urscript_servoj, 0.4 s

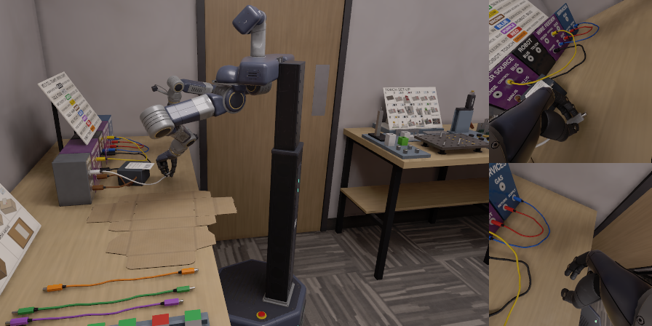R joints 27 75 -77 88 54 -104 129, 540 -119 179, 8 39 -92, 32 -88 -34, 24, tips 14 27 125, 24 66 125, 7 66 125, -10 40 66, -21 39 60. L joints 52 77 -132 119 8 -53 97, 402 133 39, 5 -8 -100, -98 18 -6, 10, tips 14 -32 125, 24 -58 126, 6 -58 126, -10 -41 57, -22 -41 51. Torso joints 649. Base. Camera -380 1504 667, 27 -90 -35, -95 -30 2
servoj([0.4764, 1.3128, -1.3408, 1.5388, 0.9425, -1.8197, 2.2443]) # right
rq_move(191) # right
set_thumb([0.014, 0.027, 0.125]) # right
set_index([0.024, 0.066, 0.125]) # right
set_middle([0.007, 0.066, 0.125]) # right
set_ring([-0.010, 0.040, 0.066]) # right
set_little([-0.021, 0.039, 0.060]) # right
servoj([0.9124, 1.3518, -2.2980, 2.0712, 0.1351, -0.9307, 1.6965]) # left
rq_move(228) # left
set_thumb([0.014, -0.032, 0.125]) # left
set_index([0.024, -0.058, 0.126]) # left
set_middle([0.006, -0.058, 0.126]) # left
set_ring([-0.010, -0.041, 0.057]) # left
set_little([-0.022, -0.041, 0.051]) # left
set_torso([0.649])
set_base([0.000, 0.000, 0.0000])

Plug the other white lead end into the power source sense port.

servoj([0.4765, 1.3113, -1.3421, 1.5380, 0.9413, -1.8179, 2.2442]) # right
rq_move(190) # right
set_thumb([0.015, 0.027, 0.125]) # right
set_index([0.025, 0.066, 0.125]) # right
set_middle([0.007, 0.067, 0.125]) # right
servoj([0.8065, 1.3741, -2.0140, 2.1002, 0.5341, -1.3704, 1.8694]) # left
rq_move(254) # left
set_thumb([0.017, -0.057, 0.117]) # left
set_index([0.022, -0.048, 0.122]) # left
set_middle([0.005, -0.047, 0.121]) # left
set_ring([-0.010, -0.043, 0.056]) # left
set_little([-0.021, -0.041, 0.051]) # left
set_base([0.000, 0.000, -0.0002])
